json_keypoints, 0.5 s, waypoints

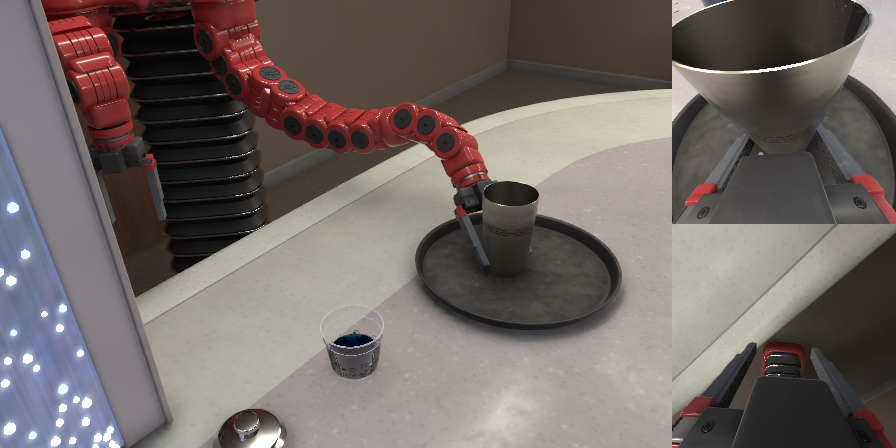R 628 46 148, 0 0 -100, 0 -100 0, 80. L 670 695 30, 76 24 -60, 30 -95 0, 77. Camera 1526 415 626, -86 -2 -51, 2 100 -7
{"right": {"points": [628.8, 46.4, 268.3, 628.5, 96.2, 148.2, 628.4, -3.8, 148.4]}, "left": {"points": [578.1, 666.1, 102.3, 684.3, 649.1, 30.3, 654.7, 741.4, 30.2]}}

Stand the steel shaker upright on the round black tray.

{"right": {"points": [628.6, 46.1, 268.4, 628.3, 96.0, 148.4, 628.2, -4.0, 148.5]}, "left": {"points": [579.9, 666.6, 101.9, 684.7, 654.4, 30.0, 658.2, 737.3, 30.0]}}
